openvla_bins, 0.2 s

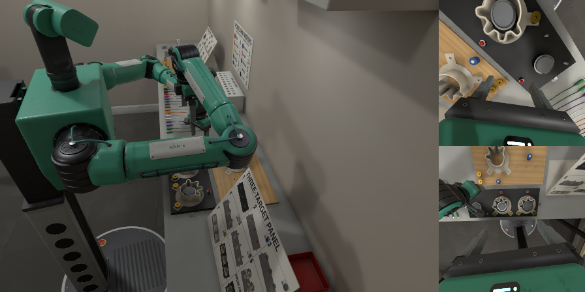R -117 -134 1014, -4 78 62, 34 59 -73, 110. L -98 -45 1327, -3 78 63, -73 -45 52, 80. Base. Camera 900, 3 -78 -62

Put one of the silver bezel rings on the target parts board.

128 128 128 128 128 128 255 112 124 132 126 173 164 176 128 128 128
